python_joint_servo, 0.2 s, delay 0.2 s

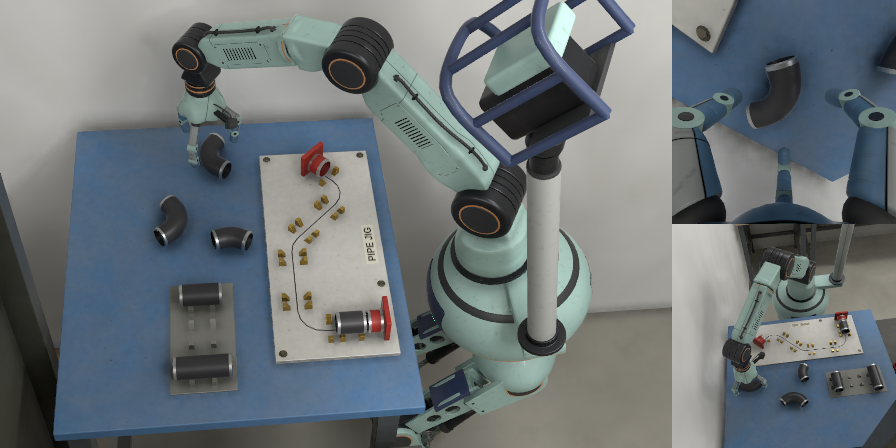R joints 30 31 75 6 65 -42, 491 -287 926, 0 0 -100, 99 16 0, 103, tips 0 -59 146, 51 29 147, -52 30 146. Torso joints 187. Camera 437 1238 2453, -10 -64 -76, -99 11 4
arm.servo_j([0.526, 0.548, 1.304, 0.103, 1.130, -0.728])
arm.gripper.move(0.103)
arm.move_thumb(0.000, -0.059, 0.146)
arm.move_index(0.051, 0.029, 0.147)
arm.move_middle(-0.052, 0.030, 0.146)
torso.move(0.187)

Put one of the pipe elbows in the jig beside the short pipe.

arm.servo_j([0.526, 0.548, 1.314, 0.103, 1.116, -0.729])
arm.gripper.move(0.096)
arm.move_thumb(0.000, -0.053, 0.146)
arm.move_index(0.046, 0.026, 0.147)
arm.move_middle(-0.046, 0.027, 0.146)
